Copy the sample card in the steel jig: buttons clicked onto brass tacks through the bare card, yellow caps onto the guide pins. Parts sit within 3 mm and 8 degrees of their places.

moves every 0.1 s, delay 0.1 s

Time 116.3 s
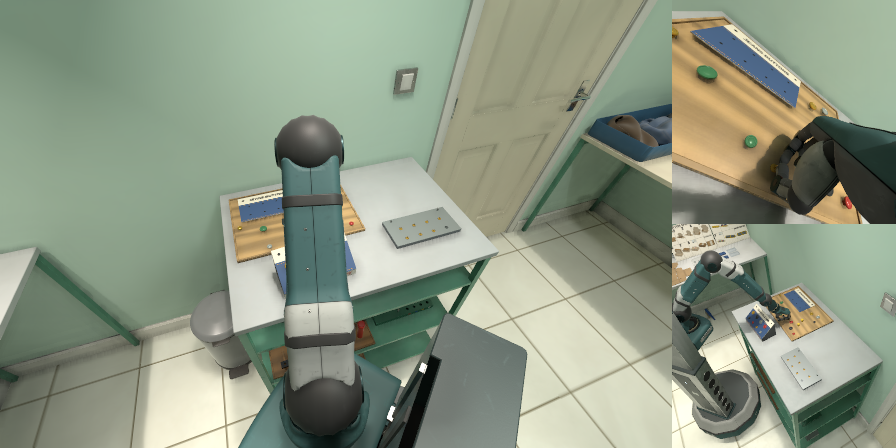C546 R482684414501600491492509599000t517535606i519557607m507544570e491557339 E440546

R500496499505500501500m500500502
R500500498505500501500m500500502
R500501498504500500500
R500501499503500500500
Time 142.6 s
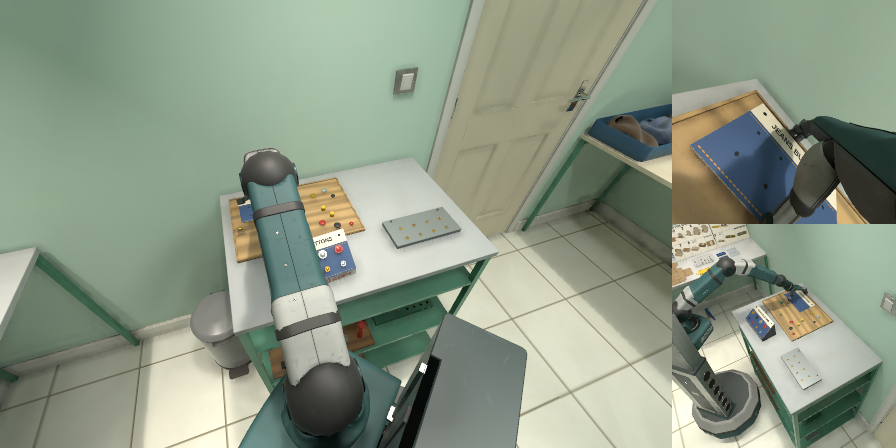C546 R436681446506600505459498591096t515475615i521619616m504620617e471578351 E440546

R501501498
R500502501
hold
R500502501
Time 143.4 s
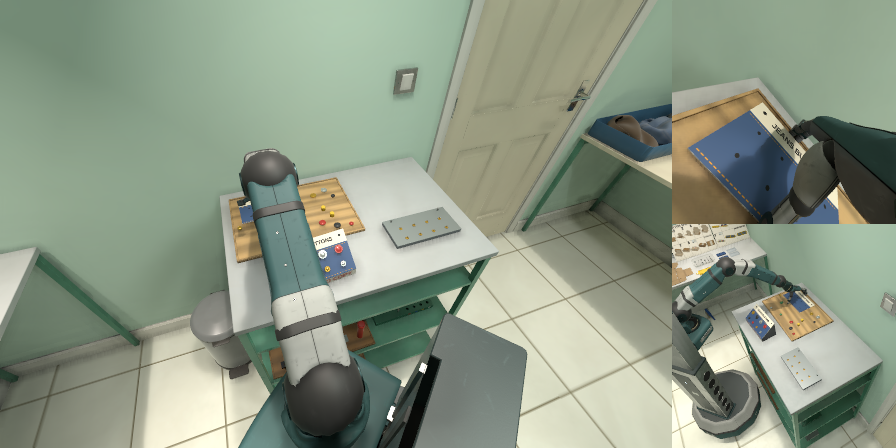C546 R436682446506600505459498591096t515477617i521617618m504616620e471579351 E440546

Rt500501501i500499500m500494503
Rt500501500i500496502m500498500
R500501500500500500500t500505502i500494503m500497500
Rt500510503i500491503m500496500
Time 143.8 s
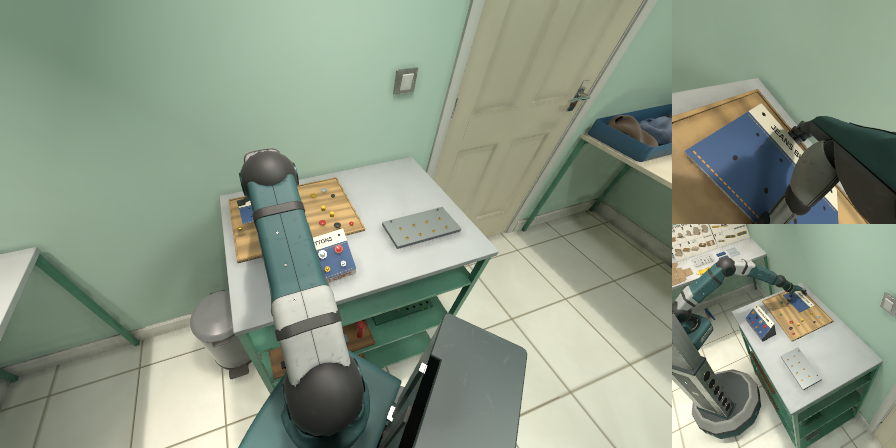C546 R436682446506600505459498591096t515477617i521615619m504614621e471579351 E440546

Rt500511504i500491503m500496501
Rt500512504i500489504m500494502
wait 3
R500498500
R500495500
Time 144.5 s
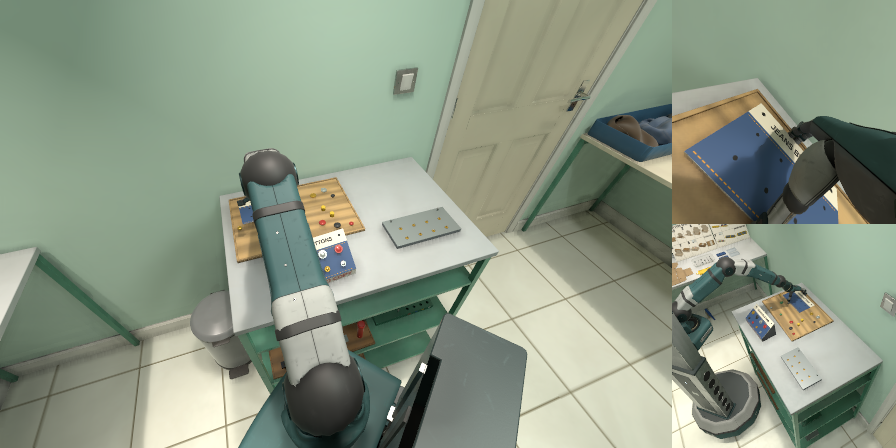C546 R436682446506600505459498591096t515479618i521615619m504614621e471578351 E440546

R502488500
R505480499500501500500
R514476498500502500500
R523477495500503500500
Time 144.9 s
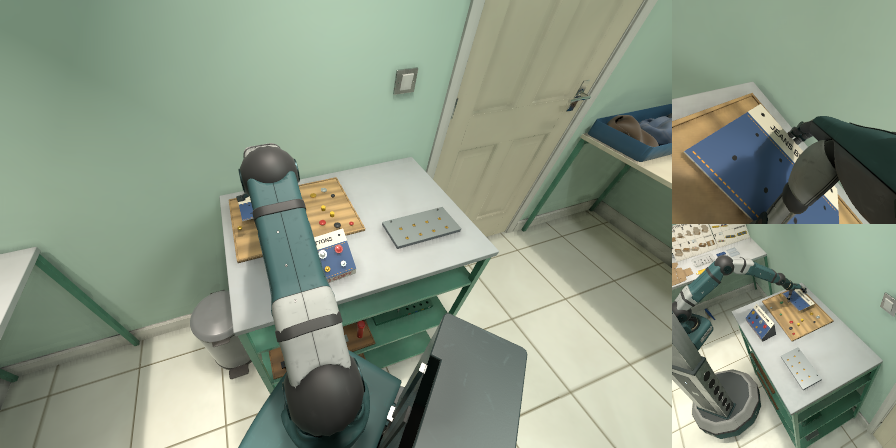C546 R439675446506600505460498592096t516479618i521615619m504614622e473574349 E440546

R535483493500505500500
R546489492500507500500
R553495491499508500500
R556498491499509500500
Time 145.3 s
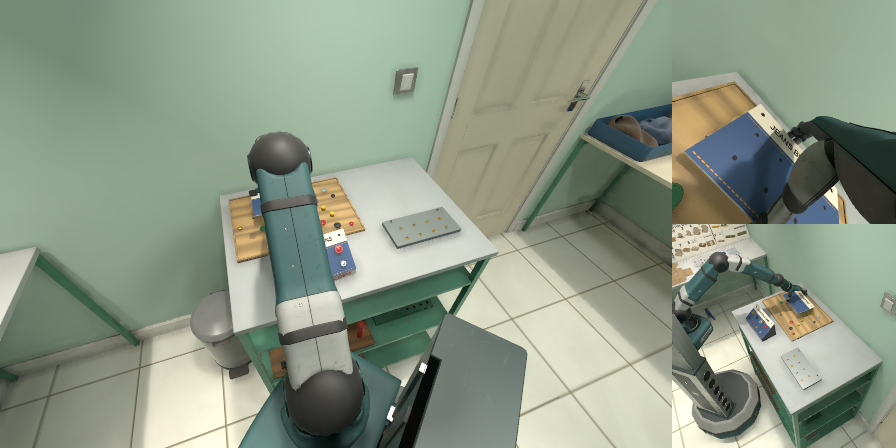C546 R456670442506600505469497595096t516479618i521615619m504614622e481565345 E440546

R557499491500509500500
R558500491500509500500
R558500491500510500500t498511504
R559500491499510500500
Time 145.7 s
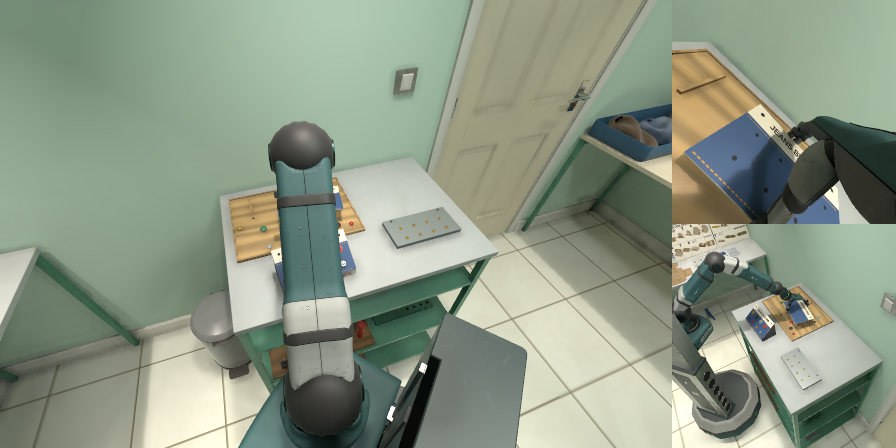C546 R479670438506600504482497598096t515479618i521615619m504614622e490560342 E440546

R558500491499510499500
R558500490500510499500
R558500489500510500500
R559500489500510500500
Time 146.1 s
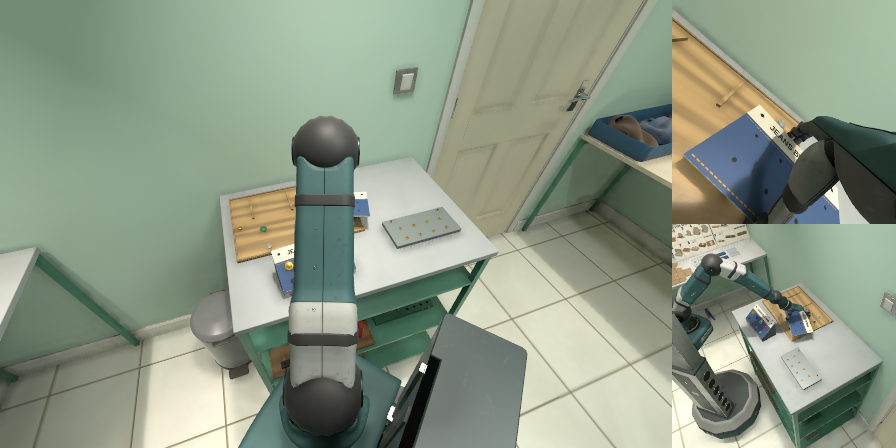C546 R502670434507600503496497600096t514478618i521614620m504613622e499558340 E440546

R558500489500510500500t501512504i499491503
R558500490500510500500
R558500490500511500500
R558500490500510500500
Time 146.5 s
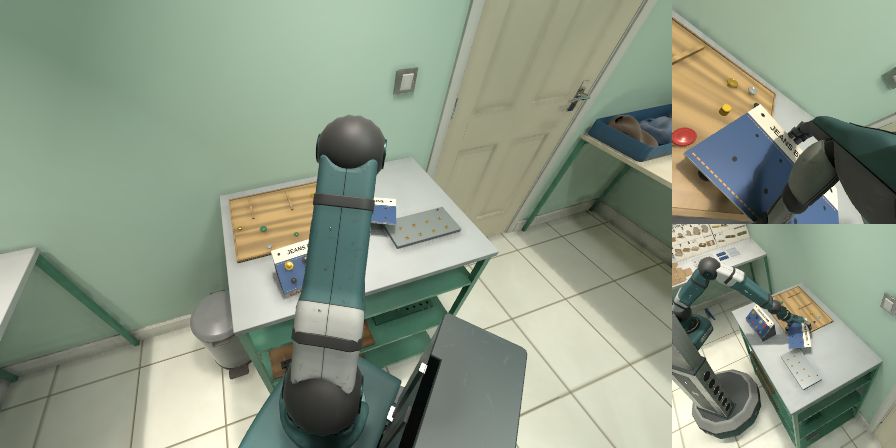C546 R524670430507600502512497599096t515478618i521614619m504613622e508557338 E440546

R558500490500510499500
R557499490499510499500
R553499490500509500500
R547499491500508500500
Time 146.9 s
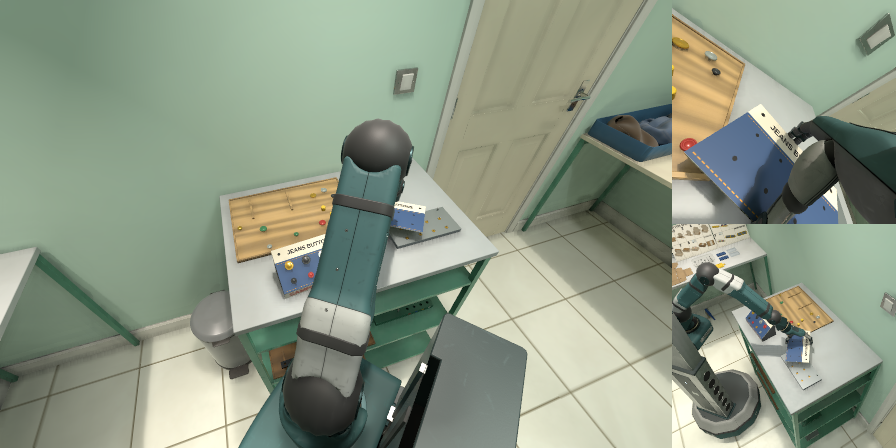C546 R547670426507600500526498597096t515478618i521614619m504613622e517558337 E440546

R539500492500507500500
R533500494500505500500
R525500495500504499500
R518499496500503499500
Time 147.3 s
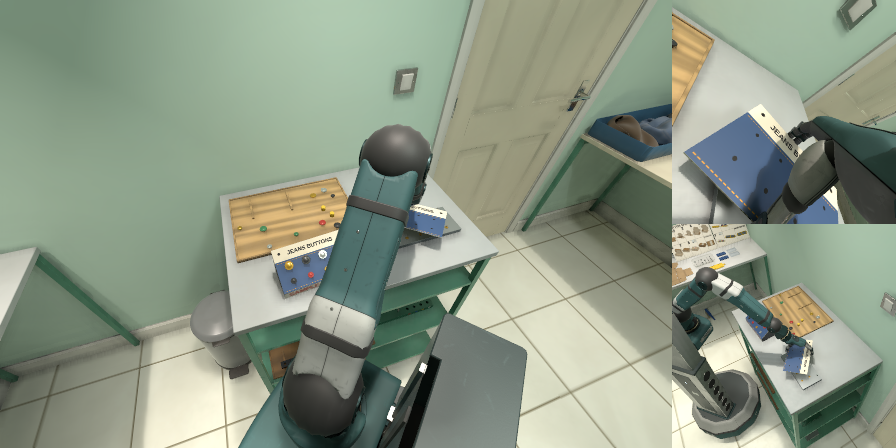C546 R560670424507600500533498594096t515478618i521614619m504613622e522559336 E440546

R510499498
hold
hold
hold
hold
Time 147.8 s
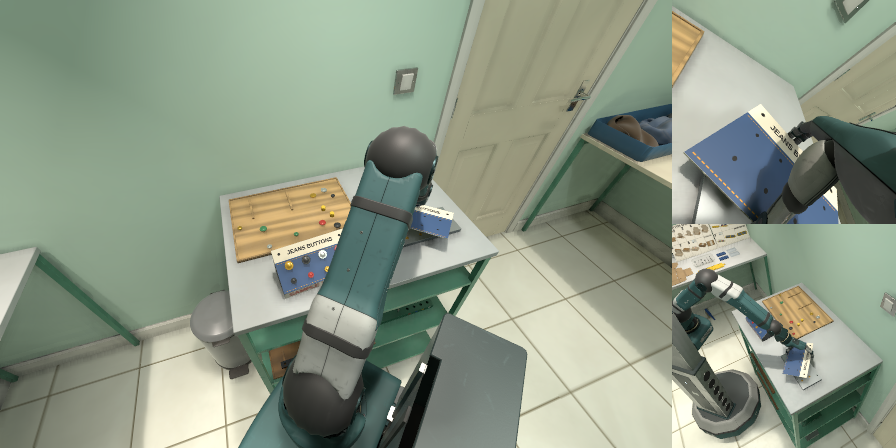C546 R563670423508600500535498594096t515478618i521614619m504613622e523560336 E440546

B498500502
B493500508
B485500516
B475499525
B467499533
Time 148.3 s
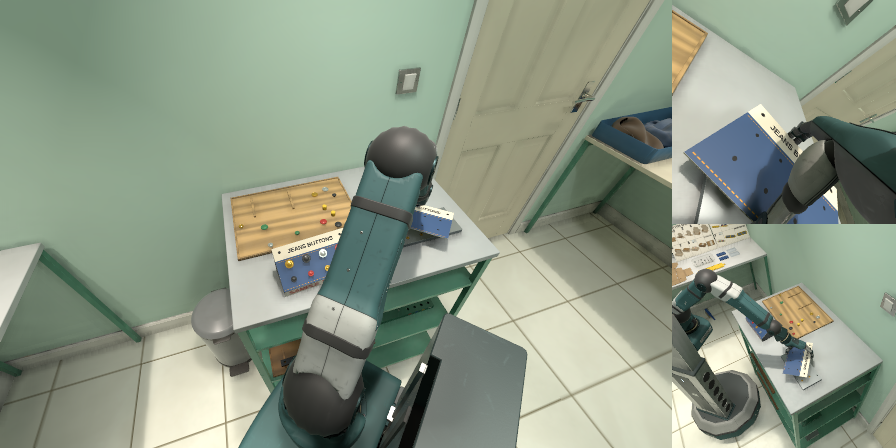C546 R563670423508600500535498594096t515478618i521614619m504613622e524560335 E440546

B459499540
R500500500500500500500 B453498546
B446497554
R499499500 B440497560
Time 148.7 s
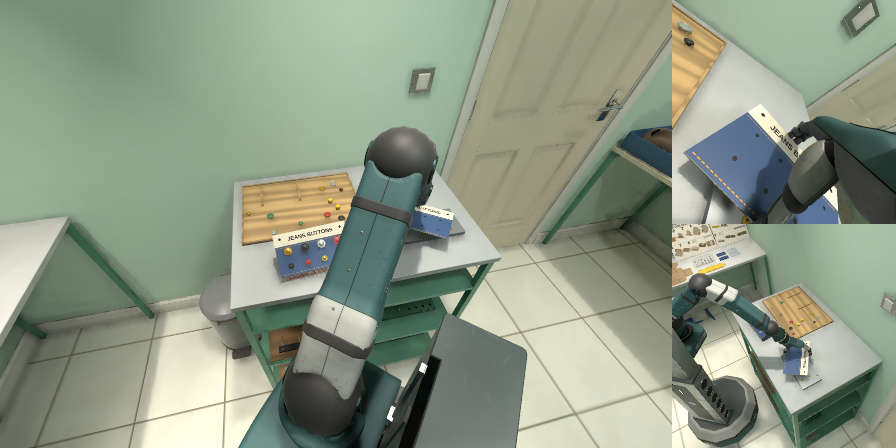C546 R563670423508600500535498594096t515478618i521614619m504613622e525560334 E440546

B435496563
R500500500 B432496568
B428495571
Rt499512504i501491504m500495501 B427495573
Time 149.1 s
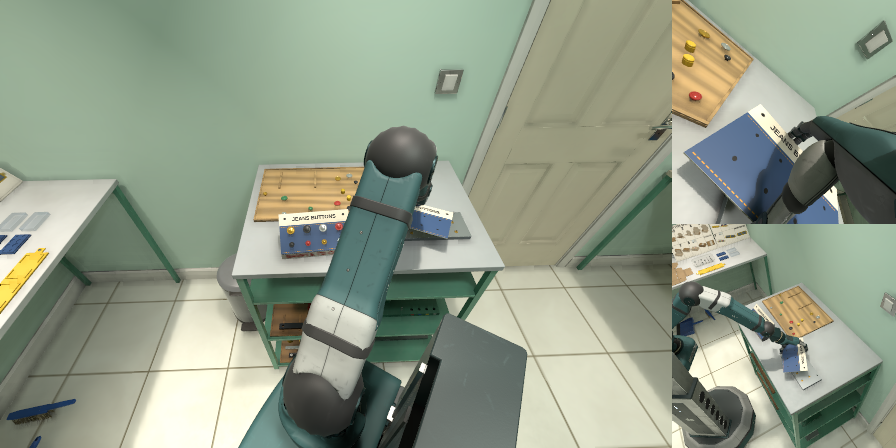C546 R562670423508600500534498594096t515478618i521614619m504613622e525560334 E440546

B425495574
B425495574
B426495573
B429495571
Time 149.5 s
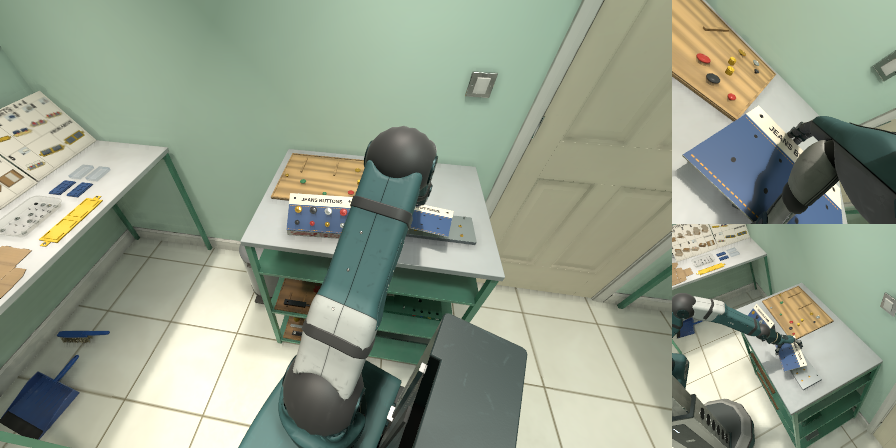C546 R562670423508600500534498594096t515478618i522614620m504614622e525560334 E440546

B432495567
B435496564
B440496558
B447497552
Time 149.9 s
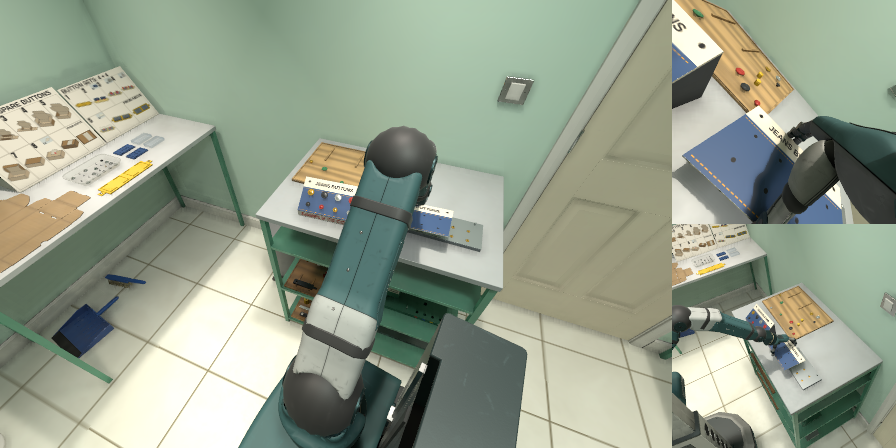C546 R562670423508600500534498594096t515478618i522614620m504614622e524560335 E440546

R499500501 B453497546
B460498538
B468498531
R501500500 B476499522
